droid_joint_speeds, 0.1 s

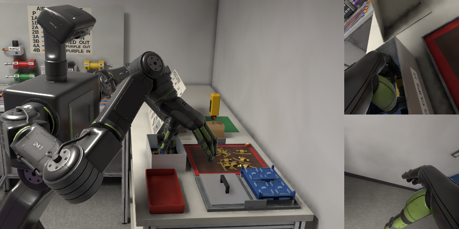R joints 92 42 -54 114 -110 109 -120, 461 -170 363, 0 0 -100, 100 0 0, 96, tips 15 -12 123, 21 106 124, 4 106 125, -13 107 122, -28 104 102. L joints 30 88 -65 112 52 -94 154, 254 548 10, 0 7 -100, 50 -86 -6, 11, tips 18 -28 106, 18 -64 108, 7 -44 71, -10 -40 63, -22 -40 57. Torso joints 468. Base. Camera 613 -1025 754, -21 92 -33, 97 24 5

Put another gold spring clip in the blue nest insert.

[0.00, 0.00, 0.00, 0.00, 0.00, 0.00, 0.00, 0.00, 0.000, 0.000, 0.000, 0.000, 0.000, 0.000, 0.000, 0.000, 0.000, 0.000, 0.000, 0.000, 0.000, 0.000, 0.000, 0.00, 0.00, 0.00, 0.00, 0.00, 0.00, 0.00, 0.89, 0.000, 0.000, 0.000, 0.000, 0.000, 0.000, 0.000, 0.000, 0.000, 0.000, 0.000, 0.000, -0.002, 0.011, 0.008, 0.000, 0.000, 0.000, 0.00]
